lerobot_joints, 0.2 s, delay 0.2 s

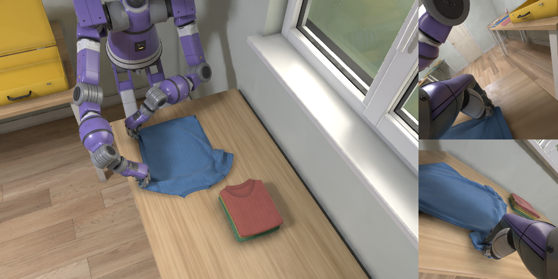R joints 77 20 -29 41 71 -76 -76, 617 -188 816, 1 1 -100, 31 95 2, 0, tips 14 40 125, 23 50 126, 4 50 125, -12 47 121. L joints 55 9 -59 99 47 -69 -22, 367 -144 816, 1 -6 -100, -8 99 -6, 0, tips 13 -41 125, 21 -47 125, 4 -47 126, -13 -47 121. Torso joints 444. Base. Camera 1406 -272 2013, -57 27 -77, 39 92 3
{"right_j1.pos": 76.7, "right_j2.pos": 20.4, "right_j3.pos": -28.9, "right_j4.pos": 40.8, "right_j5.pos": 71.3, "right_j6.pos": -75.5, "right_j7.pos": -76.0, "right_grip.pos": 0, "right_thumb_x.pos": 14.0, "right_thumb_y.pos": 40.3, "right_thumb_z.pos": 124.8, "right_index_x.pos": 22.6, "right_index_y.pos": 50.0, "right_index_z.pos": 125.5, "right_middle_x.pos": 3.5, "right_middle_y.pos": 50.2, "right_middle_z.pos": 125.3, "right_ring_x.pos": -12.4, "right_ring_y.pos": 47.0, "right_ring_z.pos": 121.2, "left_j1.pos": 55.0, "left_j2.pos": 9.4, "left_j3.pos": -58.8, "left_j4.pos": 99.5, "left_j5.pos": 46.7, "left_j6.pos": -68.6, "left_j7.pos": -22.5, "left_grip.pos": 0, "left_thumb_x.pos": 13.3, "left_thumb_y.pos": -40.6, "left_thumb_z.pos": 124.7, "left_index_x.pos": 20.6, "left_index_y.pos": -47.4, "left_index_z.pos": 124.6, "left_middle_x.pos": 3.8, "left_middle_y.pos": -47.3, "left_middle_z.pos": 125.6, "left_ring_x.pos": -12.7, "left_ring_y.pos": -46.7, "left_ring_z.pos": 121.4, "t1.pos": 444.1, "forward.pos": 0.0, "left.pos": 0.0, "turn_left.pos": 0.0}

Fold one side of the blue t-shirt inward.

{"right_j1.pos": 76.7, "right_j2.pos": 20.4, "right_j3.pos": -29.0, "right_j4.pos": 41.2, "right_j5.pos": 71.0, "right_j6.pos": -75.7, "right_j7.pos": -75.5, "right_grip.pos": 0, "right_thumb_x.pos": 20.1, "right_thumb_y.pos": 79.5, "right_thumb_z.pos": 103.4, "right_index_x.pos": 18.2, "right_index_y.pos": 27.4, "right_index_z.pos": 113.9, "right_middle_x.pos": 5.0, "right_middle_y.pos": 39.3, "right_middle_z.pos": 119.9, "right_ring_x.pos": -12.4, "right_ring_y.pos": 47.9, "right_ring_z.pos": 121.2, "left_j1.pos": 54.9, "left_j2.pos": 9.6, "left_j3.pos": -58.7, "left_j4.pos": 99.5, "left_j5.pos": 46.9, "left_j6.pos": -68.5, "left_j7.pos": -22.7, "left_grip.pos": 0, "left_thumb_x.pos": 19.8, "left_thumb_y.pos": -78.0, "left_thumb_z.pos": 104.6, "left_index_x.pos": 18.3, "left_index_y.pos": -26.0, "left_index_z.pos": 113.5, "left_middle_x.pos": 5.0, "left_middle_y.pos": -35.6, "left_middle_z.pos": 118.7, "left_ring_x.pos": -12.7, "left_ring_y.pos": -47.1, "left_ring_z.pos": 121.1, "t1.pos": 443.9, "forward.pos": -0.1, "left.pos": 0.0, "turn_left.pos": 0.0}
